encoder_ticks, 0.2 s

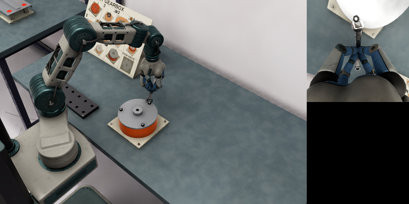R joints -58 80 29 87 0 64 -99, 548 -23 956, 0 0 -100, 23 97 0, 7, tips 0 -13 157, 14 0 158, 0 13 158, -12 0 158. Torso joints 590. Base. Camera -243 -740 1966, 52 46 -72, 67 -74 0
1385,2963,2382,3039,2053,2771,921,7,0,-13,157,14,0,158,0,13,158,-12,0,158,590,0,0,2048

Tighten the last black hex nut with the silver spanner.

1399,2957,2387,3028,2053,2776,965,0,0,9,144,-20,0,134,0,-18,136,20,0,135,591,0,0,2048
